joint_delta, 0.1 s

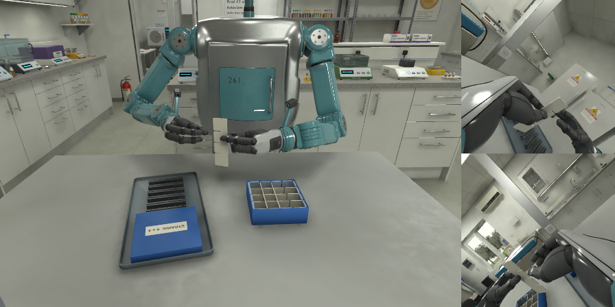R joints 12 42 -33 122 -13 -15 139, 484 -101 182, 35 94 -2, 94 -35 3, 11, tips 14 34 125, 21 59 126, 4 60 126. L joints 28 14 -27 94 89 -40 30, 500 -30 177, -20 -98 -1, -98 20 3, 0, tips 15 -40 124, 17 -53 126, 7 -44 65. Torso joints 337. Base. Camera 1146 47 438, -90 -9 -42, -10 99 0

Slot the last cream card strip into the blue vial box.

R549562473472518530481501t500500500i500501500m500500499 L528523508473538444415500t500494498i501506498m500500500 B500500500
